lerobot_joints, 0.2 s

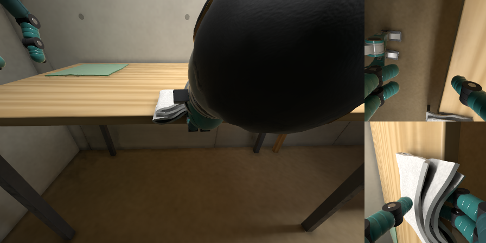R joints 116 30 -116 131 -159 100 138, 461 -27 28, 86 6 -50, -50 -4 -86, 27, tips 0 -24 145, 12 21 147, -12 20 147. L joints 94 86 -58 124 105 -90 -113, 406 244 132, -5 -8 -100, 99 10 -6, 62, tips 0 40 146, 12 -39 147, -12 -39 147. Torso joints 405. Base. Head 0 32. Camera 188 0 155, 85 0 -53, 0 -100 0
{"right_j1.pos": 116.2, "right_j2.pos": 29.8, "right_j3.pos": -115.7, "right_j4.pos": 131.1, "right_j5.pos": -159.2, "right_j6.pos": 100.1, "right_j7.pos": 137.7, "right_grip.pos": 21, "right_thumb_x.pos": 0.0, "right_thumb_y.pos": -23.7, "right_thumb_z.pos": 145.2, "right_index_x.pos": 11.5, "right_index_y.pos": 21.1, "right_index_z.pos": 146.8, "right_middle_x.pos": -11.5, "right_middle_y.pos": 19.6, "right_middle_z.pos": 146.9, "left_j1.pos": 94.3, "left_j2.pos": 86.3, "left_j3.pos": -58.1, "left_j4.pos": 123.5, "left_j5.pos": 105.3, "left_j6.pos": -89.5, "left_j7.pos": -113.0, "left_grip.pos": 49, "left_thumb_x.pos": 0.0, "left_thumb_y.pos": 40.0, "left_thumb_z.pos": 145.5, "left_index_x.pos": 11.5, "left_index_y.pos": -38.6, "left_index_z.pos": 146.6, "left_middle_x.pos": -11.5, "left_middle_y.pos": -39.0, "left_middle_z.pos": 146.6, "t1.pos": 405.3, "forward.pos": 0.0, "left.pos": 0.0, "turn_left.pos": 0.0, "pan.pos": 0.1, "tilt.pos": 32.0}

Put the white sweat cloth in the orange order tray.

{"right_j1.pos": 116.2, "right_j2.pos": 29.7, "right_j3.pos": -115.7, "right_j4.pos": 131.1, "right_j5.pos": -159.3, "right_j6.pos": 100.2, "right_j7.pos": 137.7, "right_grip.pos": 15, "right_thumb_x.pos": 0.0, "right_thumb_y.pos": -19.7, "right_thumb_z.pos": 146.1, "right_index_x.pos": 11.5, "right_index_y.pos": 16.1, "right_index_z.pos": 146.8, "right_middle_x.pos": -11.5, "right_middle_y.pos": 13.6, "right_middle_z.pos": 146.9, "left_j1.pos": 94.3, "left_j2.pos": 86.3, "left_j3.pos": -58.1, "left_j4.pos": 123.5, "left_j5.pos": 105.3, "left_j6.pos": -89.5, "left_j7.pos": -113.0, "left_grip.pos": 49, "left_thumb_x.pos": 0.0, "left_thumb_y.pos": 39.7, "left_thumb_z.pos": 145.5, "left_index_x.pos": 11.5, "left_index_y.pos": -39.0, "left_index_z.pos": 146.6, "left_middle_x.pos": -11.5, "left_middle_y.pos": -39.5, "left_middle_z.pos": 146.3, "t1.pos": 405.4, "forward.pos": 0.1, "left.pos": 0.0, "turn_left.pos": 0.0, "pan.pos": 0.0, "tilt.pos": 32.0}
